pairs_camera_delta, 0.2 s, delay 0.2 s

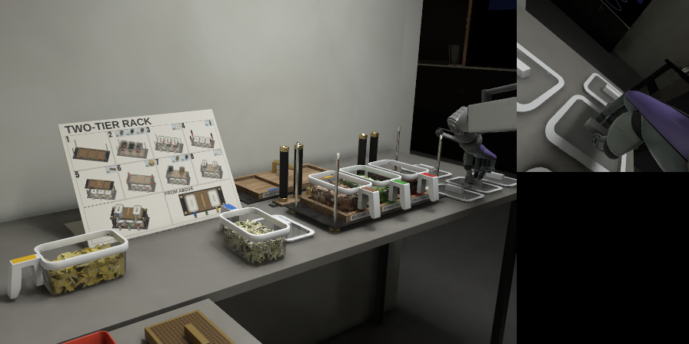R 687 23 1592, 0 96 27, 84 -15 52, 15, tips 15 34 122, 24 67 123, 6 61 123, -8 31 78, -18 33 70. Base. Camera 1274, 0 -96 -27

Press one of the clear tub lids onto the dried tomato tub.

position x=-1 y=+0 z=+0 grip=-1 thumb thumb_x=+0 thumb_y=-1 thumb_z=+0 index index_x=+0 index_y=-5 index_z=+0 middle middle_x=+0 middle_y=+0 middle_z=-1 ring ring_x=+0 ring_y=-1 ring_z=-1 little little_x=+0 little_y=+0 little_z=+1
